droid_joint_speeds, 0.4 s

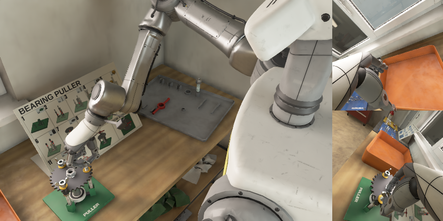R joints 98 48 -122 119 25 -20 79, 557 -20 166, 0 0 -100, 51 86 0, 4, tips 17 36 122, 19 66 123, 7 48 69, -11 46 62. L joints 35 63 -12 127 54 -100 51, 596 375 341, 0 0 -100, -99 -11 0, 104, tips 9 10 133, 25 -112 135, 6 -113 135, -11 -113 131. Torso joints 781. Base. Camera 88 408 854, 33 -70 -63, -91 -42 0

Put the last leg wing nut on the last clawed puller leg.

[-0.05, 0.00, 0.03, -0.01, -0.04, -0.02, 0.00, 1.00, 0.000, 0.000, 0.000, 0.000, 0.000, 0.000, 0.000, 0.000, 0.000, 0.000, 0.000, 0.000, 0.00, 0.00, 0.00, 0.00, 0.00, 0.00, 0.00, 0.00, 0.000, 0.000, 0.000, 0.000, 0.000, 0.000, 0.000, 0.000, 0.000, 0.000, 0.000, 0.000, 0.000, 0.000, 0.000, 0.000]
